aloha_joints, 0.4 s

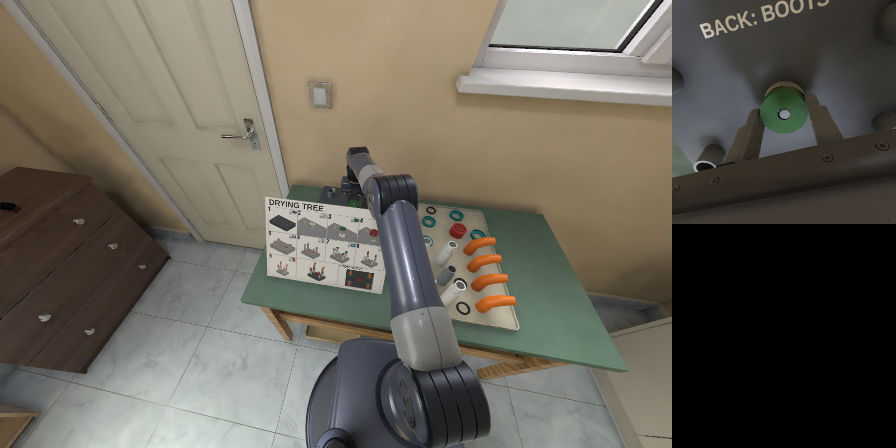R joints -18 75 29 0 76 17, 692 204 91, 0 0 -100, 1 -100 0, 47. Torso joints 508. Base. Head 10 51. Camera 18 167 769, 63 11 -77, 17 -99 0
[-0.311, 1.311, 0.505, 0.001, 1.324, 0.305, 0.43, 0.508, 0.000, 0.000, 0.000, 0.169, 0.882]

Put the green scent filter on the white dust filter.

[-0.313, 1.316, 0.505, -0.001, 1.318, 0.307, 0.55, 0.508, 0.000, 0.000, 0.000, 0.168, 0.882]
